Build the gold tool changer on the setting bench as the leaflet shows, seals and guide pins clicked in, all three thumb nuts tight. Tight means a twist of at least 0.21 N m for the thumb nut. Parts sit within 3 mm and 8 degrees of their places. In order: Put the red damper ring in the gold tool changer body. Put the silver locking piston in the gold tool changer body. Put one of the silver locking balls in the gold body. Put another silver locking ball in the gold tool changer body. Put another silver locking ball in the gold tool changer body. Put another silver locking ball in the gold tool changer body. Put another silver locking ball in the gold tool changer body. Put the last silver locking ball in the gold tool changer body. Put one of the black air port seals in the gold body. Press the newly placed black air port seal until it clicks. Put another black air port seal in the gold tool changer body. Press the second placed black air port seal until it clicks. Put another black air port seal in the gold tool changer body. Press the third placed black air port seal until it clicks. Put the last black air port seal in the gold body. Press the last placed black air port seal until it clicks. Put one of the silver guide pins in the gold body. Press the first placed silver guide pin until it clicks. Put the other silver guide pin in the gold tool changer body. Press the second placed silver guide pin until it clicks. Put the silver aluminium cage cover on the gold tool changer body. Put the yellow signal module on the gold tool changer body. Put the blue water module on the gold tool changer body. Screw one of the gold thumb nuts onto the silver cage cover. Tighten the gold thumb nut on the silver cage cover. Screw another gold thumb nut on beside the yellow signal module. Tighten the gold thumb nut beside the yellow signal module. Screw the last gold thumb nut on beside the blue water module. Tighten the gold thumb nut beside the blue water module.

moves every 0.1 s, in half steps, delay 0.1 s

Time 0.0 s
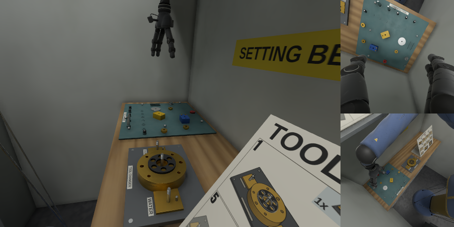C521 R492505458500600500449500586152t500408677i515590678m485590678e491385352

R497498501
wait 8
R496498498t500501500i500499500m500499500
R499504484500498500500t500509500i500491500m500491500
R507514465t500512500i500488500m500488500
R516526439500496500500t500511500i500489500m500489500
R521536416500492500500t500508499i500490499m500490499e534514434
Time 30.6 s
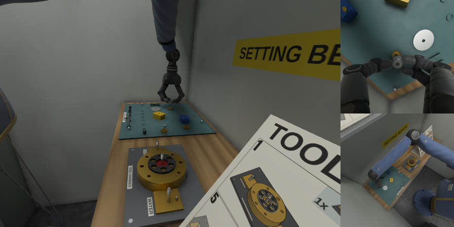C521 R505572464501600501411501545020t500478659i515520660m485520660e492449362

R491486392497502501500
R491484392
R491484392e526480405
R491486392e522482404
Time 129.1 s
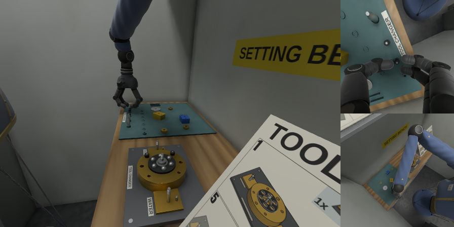C521 R448576444500600500404500529016t500480659i515519660m485518660e493443357

hold
R497512501
R497526503
R497526503
R497518501
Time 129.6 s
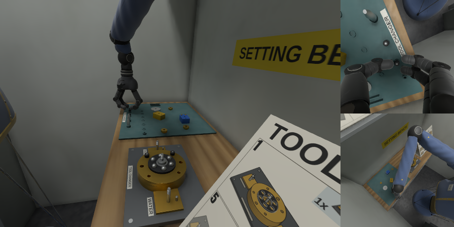C521 R448579444500600500404500529016t500480659i515519660m485518660e494445358

hold
R497502501
R497498501
Rt500505500i500495500m500495500
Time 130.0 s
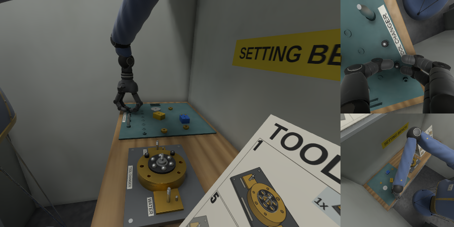C521 R448582445500600500404500529016t500480659i515519660m485518660e494447358

hold
Ri500495500m500495500
Rt500503500i500495500m500495500
Rt500498500i500495500m500499500
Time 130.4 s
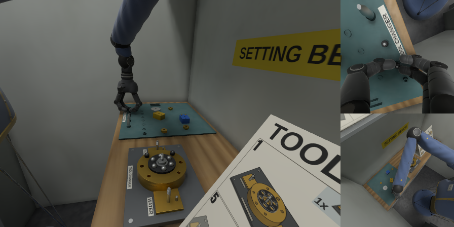C521 R448581445500600500404500529007t500484659i515514660m485514660e494447358

Rt500498500i500495500
Rt500500499i500498500m500499499
Rt500503499i500500499m500498499
Rm500497499
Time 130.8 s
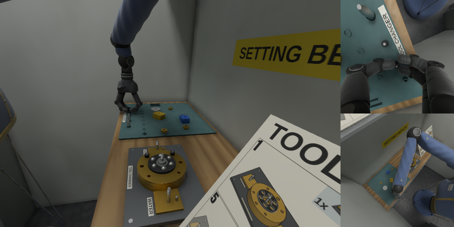C521 R448581445500600500404500529005t500483658i515509660m485513660e494447358

Rt500503499i500500499
Rm500496499
hold
Rm500496498
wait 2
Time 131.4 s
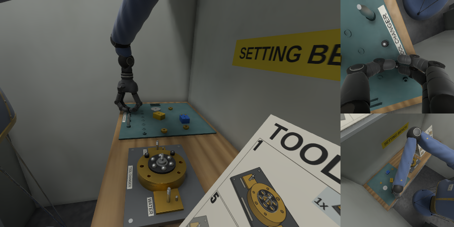C521 R448581445500600500404500529005t500484659i515510659m485513661e494447358

R497488501
R498478499
R498466493e495476490
R502458484
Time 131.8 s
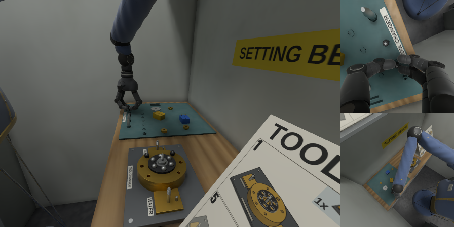C521 R448578444500600500404500529005t500484659i515510659m485513661e494446357

R511456457
R522460427
R529472408e526480412
R531484405e525484409
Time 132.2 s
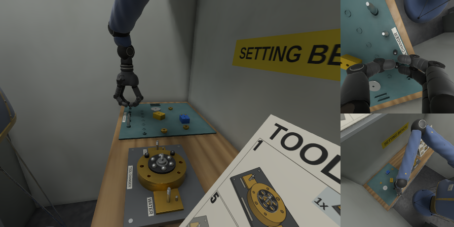C521 R452570433500600501404500529005t500484659i515510659m485513661e497439346

R529490402
R529490404
R529492404e521496403
R531492403498498499500e516494399
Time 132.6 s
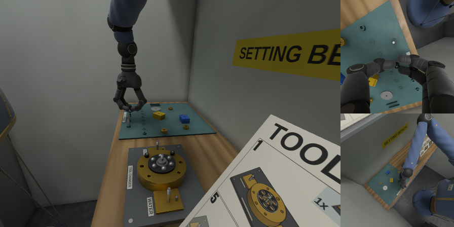C521 R459568411500600501404500529005t500484659i515510659m485513661e502437325

R532492401e513498396
R530492400e510504391
R529492402e506506391
R529492402e503508388
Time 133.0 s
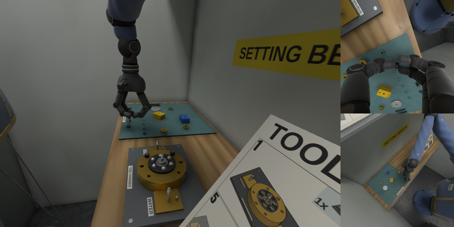C521 R467567389500600501404500528004t500484659i515510659m485513661e506435301

R531492403e497510386
R529494402e491510384
R529492402
R529490402
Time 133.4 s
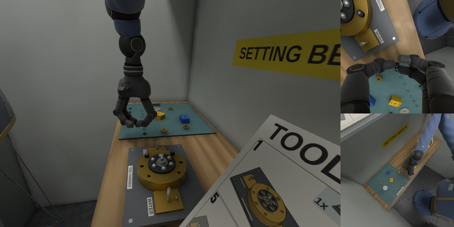C521 R474566368500600501404500528004t500484659i515510659m485513661e505437276

R532490401
R531492403e471524383
R529492402496498499500e465526385
R529492404e463534386
